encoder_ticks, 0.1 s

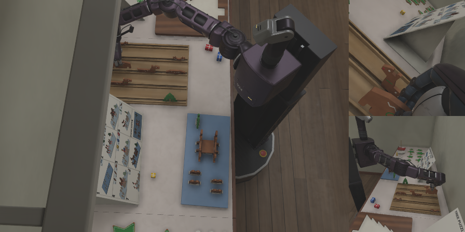R joints 93 81 -114 58 141 -68 -91, 412 -511 105, 0 0 -100, 61 79 0, 4, tips 13 31 104, 20 48 105, 5 48 105, -8 35 48, -18 34 43. Torso joints 655. Base. Camera 705 292 1485, -22 -29 -93, -80 60 0
3105,2967,750,2706,3657,1272,1014,4,13,31,104,20,48,105,5,48,105,-8,35,48,-18,34,43,655,0,0,2048

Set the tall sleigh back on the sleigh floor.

3159,3011,774,2848,3565,1292,1128,0,14,42,101,19,43,103,5,43,103,-8,35,48,-18,34,44,655,0,0,2048
